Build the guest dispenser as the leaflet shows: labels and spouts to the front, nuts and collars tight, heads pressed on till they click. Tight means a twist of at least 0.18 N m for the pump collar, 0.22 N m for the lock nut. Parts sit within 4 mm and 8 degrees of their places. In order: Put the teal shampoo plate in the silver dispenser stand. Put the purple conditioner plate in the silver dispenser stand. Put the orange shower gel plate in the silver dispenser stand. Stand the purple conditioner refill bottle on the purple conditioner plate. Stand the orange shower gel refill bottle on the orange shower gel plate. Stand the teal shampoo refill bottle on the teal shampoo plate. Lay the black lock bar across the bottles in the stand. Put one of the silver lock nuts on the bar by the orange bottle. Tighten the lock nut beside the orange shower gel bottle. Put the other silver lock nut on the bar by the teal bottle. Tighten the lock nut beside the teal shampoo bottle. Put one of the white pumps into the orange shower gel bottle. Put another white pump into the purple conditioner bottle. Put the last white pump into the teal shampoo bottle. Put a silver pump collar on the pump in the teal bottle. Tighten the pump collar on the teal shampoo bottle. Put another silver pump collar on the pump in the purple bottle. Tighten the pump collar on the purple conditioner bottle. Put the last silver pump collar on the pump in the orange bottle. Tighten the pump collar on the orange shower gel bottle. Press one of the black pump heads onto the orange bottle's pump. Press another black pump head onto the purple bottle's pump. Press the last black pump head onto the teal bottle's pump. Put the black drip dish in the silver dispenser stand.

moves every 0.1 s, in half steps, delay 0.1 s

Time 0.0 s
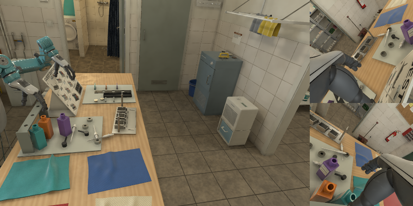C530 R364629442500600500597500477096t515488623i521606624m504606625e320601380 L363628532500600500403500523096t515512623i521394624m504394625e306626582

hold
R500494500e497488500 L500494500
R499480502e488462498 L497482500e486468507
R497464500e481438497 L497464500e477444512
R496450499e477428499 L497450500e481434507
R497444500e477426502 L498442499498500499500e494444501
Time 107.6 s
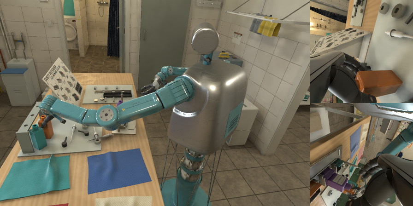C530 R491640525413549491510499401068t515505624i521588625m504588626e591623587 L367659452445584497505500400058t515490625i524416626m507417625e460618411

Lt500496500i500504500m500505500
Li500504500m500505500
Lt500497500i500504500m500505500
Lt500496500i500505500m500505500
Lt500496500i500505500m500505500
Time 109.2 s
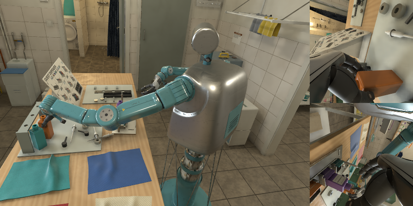C530 R491640525413549491510499401068t515505624i521588625m504588626e591623587 L367659452445584497505500400040t515483624i524427625m506427625e460618411

L504476501
L507458501
L510446503500502500500
L519448511500508500500e500480479
L533460520500516500500
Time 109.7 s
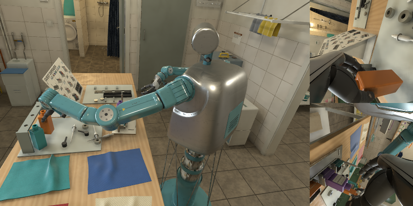C530 R491640524413549491510499401068t515505624i521588625m504588626e591623587 L369650453445584498504500400040t515483624i524427625m506427625e460616409

L553476536500528500500
L568488549501536498500
L573494553501538498500
L572498555500538500500
L570500556500538500500
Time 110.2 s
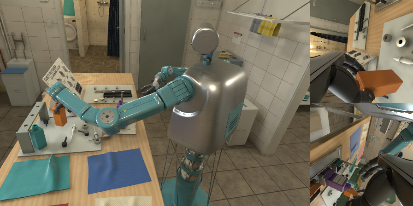C530 R491640525413549491510499401068t515505624i521588625m504588626e591623587 L384645465447584513477500403040t515483624i524427625m506427625e462615403

L569498558501538498500
L563498555501538498500
L557500550500538500500
L554500548500538500500
L551498548501538498500t500481496m500510497
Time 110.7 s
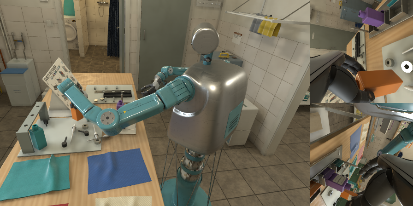C530 R491640524413549491510499401068t515505624i521588625m504588626e591623587 L401645480454584530445500416040t515483624i524427625m506427625e462618405

L545498548500538497500
L541498550498538499500
L540498552500538500500
L543500552500538500500
L544502550500538500500
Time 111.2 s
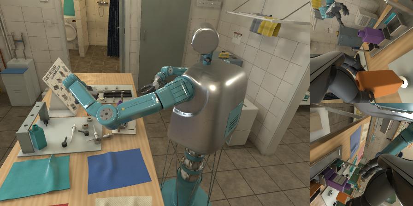C530 R491640525413549491510500401068t515505624i521588625m504588626e591623587 L414644494467584544420500440040t515483624i524427625m506427625e460620416

L544502550500538500500e492494550
L544500550500536500500
L545498548500536500500
L545500548498538499500
L543502549500536500500
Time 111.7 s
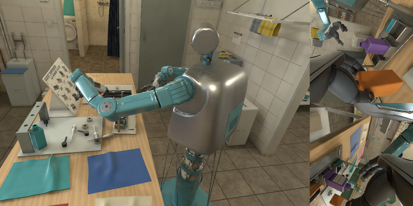C530 R491640524413549491510500401068t515505624i521588625m504588626e591623587 L426645507484584552404500471040t515483624i524427625m506427625e458619429

L547500547500532500500
L555498541500526500500
L567498532500516500500
L575498526
L578498519
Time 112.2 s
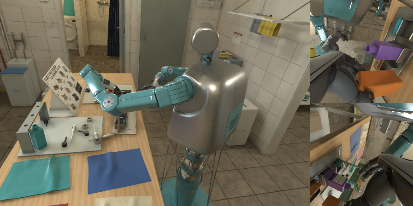C530 R491640525413549491510499401068t515505624i521588625m504588626e591623587 L442645518496584554400500494040t515483624i524427625m506427625e459620441

L575500516
L557508513e507518488
L535518511
L518522507
L507522504
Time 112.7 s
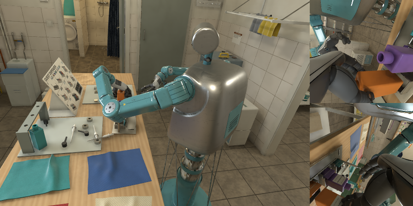C530 R491640525413549491510499401068t515505624i521588625m504588626e591623587 L456647522496584554400500493040t515483624i524427625m506427625e461626437

L502514501
hold
hold
hold
L497502500
L494504501502498501500
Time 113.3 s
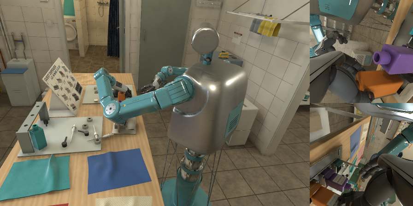C530 R491640525413549491510499401068t515505624i521588625m504588626e591623587 L457649522496584554400500493040t515483624i524427625m506427625e462627437

L494504501503496500500
L496506499503496500500
hold
hold
hold
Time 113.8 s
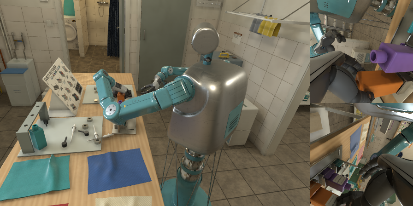C530 R491640525413549491510499401068t515505624i521588625m504588626e591623587 L456650522495583556400500491040t515483624i524427625m506427625e462628436

L501502498500498500500
L503504497
L501504498502498501500
L500504500
L500506500
L500506500
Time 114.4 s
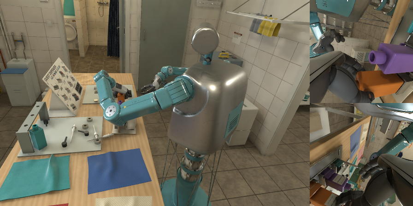C530 R491640525413549491510499401068t515505624i521588625m504588626e591623587 L456651522494582556401499490040t515483624i524427625m506427625e463629435

L500508500
L500508500
hold
hold
hold
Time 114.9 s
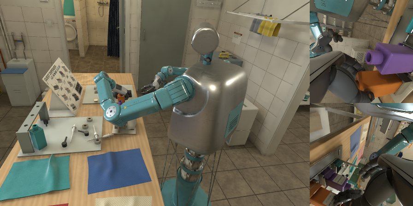C530 R491640525413549491510499401068t515505624i521588625m504588626e591623587 L456653522494582556401500490040t515483624i524427625m506427625e463630435

L498506499
L500512500
L500514500
L500514500
L500514500
L500516500
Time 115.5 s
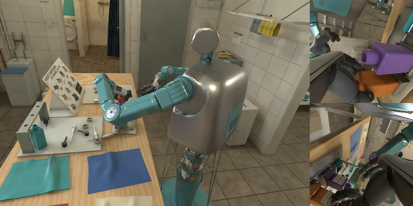C530 R491640525413549491510499401068t515505624i521588625m504588626e591623587 L456656522494582556401500490040t515483624i524427625m506427625e463631435

L500514500
L500512500
L500508500
hold
hold
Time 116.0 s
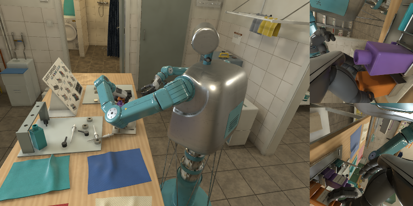C530 R491640525413549491510499401068t515505624i521588625m504588626e591623587 L456659522494582556401500490040t514483624i524427625m506427625e464632435

Lt501490499i499505500m500505499
Lt501500500i500500501m500501500
Lt500501500i500499500m500499500
Lt500501500i500498500m500498500
Lt500501500i500498499m500498500
Lt500502500i500497500m500497500
Lt501508500i500491500m500491500
Li500491500m500491500
Lt501505500
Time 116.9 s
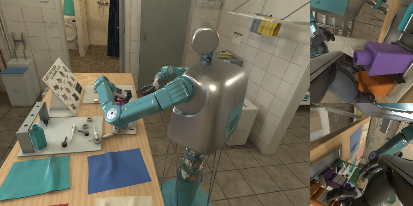C530 R491640525413549491510499401068t515505624i521588625m504588626e591623587 L456659522494582556401500490050t514487624i524422626m506422625e464632435

Li500497500
hold
hold
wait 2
R507500511498502499500 L500488500
R515500523495506496500 L497472500
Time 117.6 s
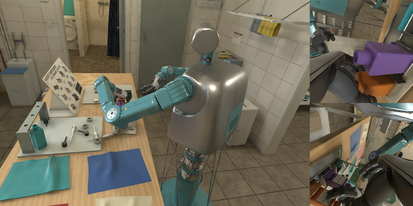C530 R491640525413549491510499401068t515505624i521588625m504588626e591623587 L456659522494582556401500490062t515492624i524415626m506415625e464632435

R525494542494512492500 L499452502
R532490558492516488500 L500438500
R538486573490518487500 L494432495500496500500
R542486584489522485500 L485438487500490500500
R548488589489522485500 L474456481502480501500
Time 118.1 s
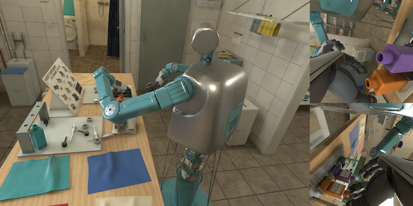C530 R499638540417556498496492400068t515505624i521588625m504588626e602620590 L455645521492582556401499488062t515492624i524415626m506415625e462627435

R552488588490522484500 L467474475504470501500
R553490586489522483500e571464505 L459490471504464501500
R552492585487522484500e567464501 L454498467504462501500
R549488588489522485500 L453500466505462504500
R547486587490522484500 L456498466505462504500
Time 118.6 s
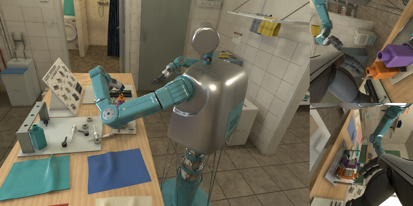C530 R513636563427568508475483405068t515505624i521588625m504588626e621612592 L444640514475580554409499459062t515492624i524415626m506415625e461626425

R548488589489522483500 L454494464506462502500
R548492589487524484500 L453494466504464501500e504490449
R551492589489524485500 L454494467504464501500
R552490588490522484500 L457498467503462503500
R558490580489522483500 L460498467503462505500
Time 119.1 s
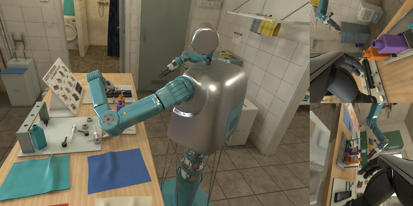C530 R527633587440578514453479414068t515505624i521588625m504588626e633606590 L431638505456578545428500431062t515492624i524415626m506415625e463624411

R567490572487524481500t501501500 L462502468503462505500
R577496564487526481500t501505500i500497500m501498500 L462504468502464507500
R583498557487526481500t500502500i500498500 L464506468501464508500
R588502545487526481500t500505500i500496500 L466508469501464508500
R591506537487526481500t500501500i500499500m500498500 L466510469501464508500
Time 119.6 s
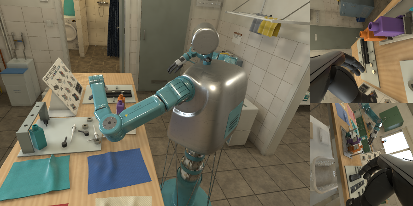C530 R547632604457589516432479430063t515508624i521586625m504586626e644599586 L421639495439574528455497411062t515492624i524415626m506415625e465622401

R595508533487526481500t500504500i500497500 L466510469501462508500
R599508531489524483500t500501500i500499500m500498500 L467510467501462508500
R599508531489524483500t500504500i500497500 L469510469499464510500
R598506532487524481500t500501500i500499500m500498500 L469510466499464510500
R598504532487524481500t500503500i500497500e529478472 L467510467501462508500
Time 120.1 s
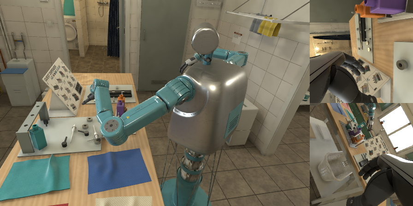C530 R573634613475596513415485450057t515512624i521583625m504584626e657588578 L411642486427569506488496401062t515492624i524415626m506415625e468622396

R596506531487524481500t499500500i500499500m500498500 L464510468502462510500
R595508530487526481500t500503500i500497500 L463510469501462508500
R592510527487524481500t499500500i500499500m500498500 L462508468499464510500
R583512525487522484500t501500500 L462508468499464510500
R573512522490520487500t500499500 L463510469501462508500
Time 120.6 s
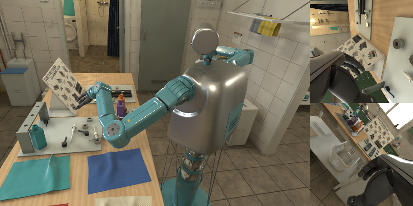C530 R599636621493600505404494471052t515514624i521580625m504582626e664583571 L401644476424563481522497402062t515492624i524415626m506415625e470628398

R552508515493514489500 L463512469501462508500
R535504508496510492500 L462514468498464509500
R517502504 L460518464498464509500
R506500502498502499500 L457520458496462507500t500499500
L453526453494462508500
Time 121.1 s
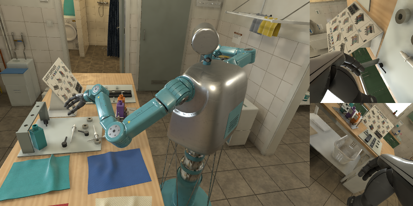C530 R610638624500600500402500482053t515513624i521580625m504581626e665581569 L391647466431557456554500416062t515492624i524415626m506415625e471634405

L449530452494464508500
R498500499 L444530448494464508500
L444530445494464508500
L447528451495468506500i500501500
L453524456493472505500
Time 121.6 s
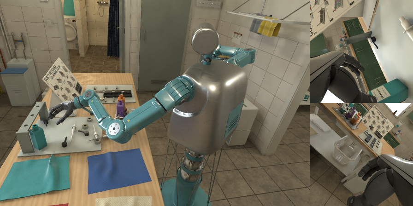C530 R610638623500600500402500482053t515513624i521580625m504581626e665581569 L378655451447550432579500438061t515491624i524415626m506415625e470637414

L466516466495478503500
L477512478497486503500
L488506490
hold
hold
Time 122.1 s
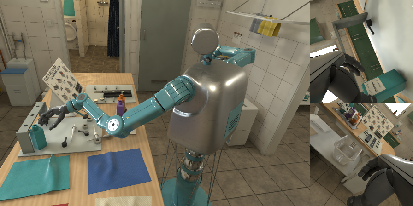C530 R610638623500600500402500482053t515513624i521580625m504581626e665581569 L372658444456547424587500450061t515491624i524416626m506415625e468636421

hold
L498506493
L493510484
L488516474
L482520469
L480520468
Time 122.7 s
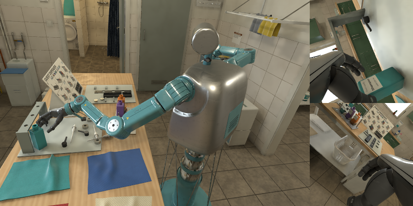C530 R610638623500600500402500482053t515513624i521580625m504581626e665581569 L370660440456547424587500450061t515491624i524416626m506415625e468636420

L480518471
L484514476
L489512483
L495506491
hold
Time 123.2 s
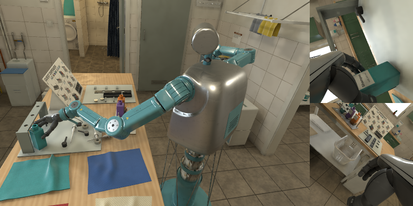C530 R610638623500600500402500482053t515513624i521580625m504581626e665581569 L366665434456547424586500450061t515491624i524416626m506415625e467636418

L500500500
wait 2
Lt500495500i500504500m500505500
hold
Lt500495500i500505500m500505500
Lt500496500i500505500m500505500
Lt500496500i500505500m500505500
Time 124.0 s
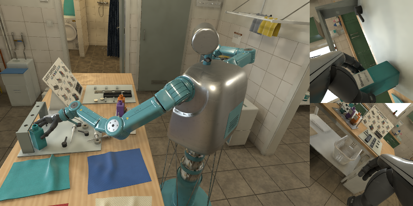C530 R610638623500600500402500482053t515513624i521580625m504581626e665581569 L366665434456547424586500450052t515487624i524420626m506420625e468636418

Lt500496500i500505500m500505500
Lt500496500i500505500m500505500
Lt500501500i500506500m500505500
Lt500498500i500502500m500501500
Lt500489499i500504499m500503499
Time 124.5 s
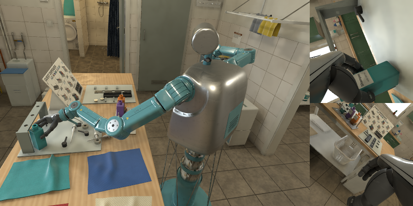C530 R610638623500600500402500482053t515513624i521580625m504581626e665581569 L366665434456547424586500450043t515485625i524426626m506426626e468636418

Lt501481497i499506499m500505498
Lt501480496i499508498m500508497
Lt502480496i499510498m500510497
Li499511498
hold
L502494501
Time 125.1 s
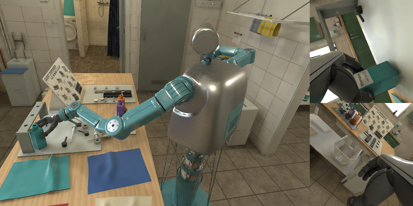C530 R610638623500600500402500482053t515513624i521580625m504581626e665581569 L366665434456547424586500450040t515482624i524427625m507427625e468636418

L505490507
L517490514
L528494523
L531494528
L528488532
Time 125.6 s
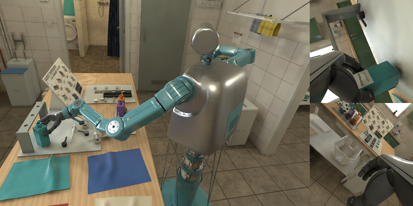C530 R610638623500600500402500482053t515513624i521580625m504581626e665581569 L370663438455547424586500450040t516482624i524427626m507427625e468637417

L527472533
L530454530
L537444528
L545442522500504500500
L565452513500516500500
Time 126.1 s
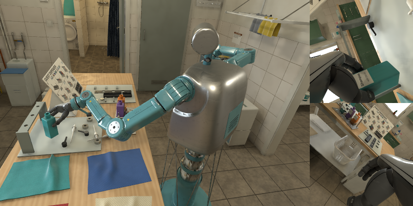C530 R610638624500600500402500482053t515513624i521580625m504581626e665581569 L378653446455547424586500449040t516482624i524427626m507427625e469638418

L587464505500528500500
L603472505498534499500e531486404
L603474508498534499500
L592480509500532500500
L576486506500528500500
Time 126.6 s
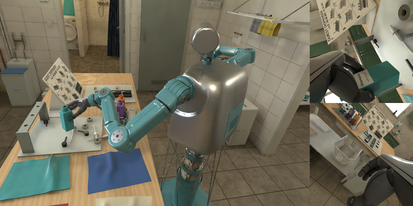C530 R610637623500600500402500482053t515513624i521580625m504581626e665580569 L401644449436547439569500428040t516482624i524427626m507427625e475635398

L554488504498520499500
L536492501498512499500
L516496500
hold
hold
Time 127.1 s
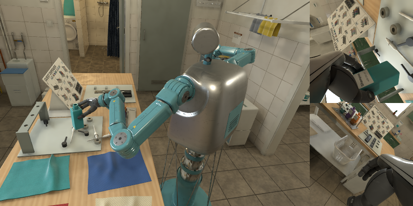C530 R610638623500600500402500482053t515513624i521580625m504581626e665581569 L411641450429547447559500419040t516482624i524427626m507427625e479631388

L500500500
hold
B500499502
B500497507
B499494514
B499491521
B499488528
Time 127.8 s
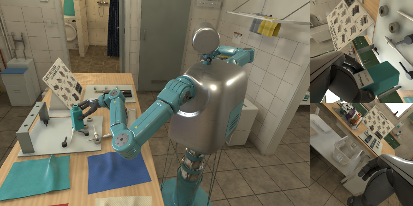C530 R607637625500600500402500479053t515513624i521580625m504581626e663581572 L413641447430547446561500421040t516482624i524427626m507427625e482631387

B498485535
B498482542
B498479548
B498477553
B498475559
